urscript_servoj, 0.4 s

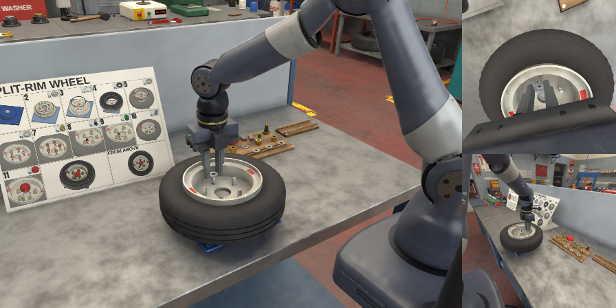R joints -32 40 81 0 59 37, 472 255 98, 0 0 -100, -9 -100 0, 21. Torso joints 530. Base. Camera -202 661 573, 73 -49 -48, -55 -83 2
servoj([-0.5536, 0.7018, 1.4155, -0.0010, 1.0258, 0.6408])
rq_move(206)
set_torso([0.530])
set_base([0.000, 0.000, 0.0000])

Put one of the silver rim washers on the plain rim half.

servoj([-0.5540, 0.7064, 1.4203, -0.0005, 1.0158, 0.6409])
rq_move(255)
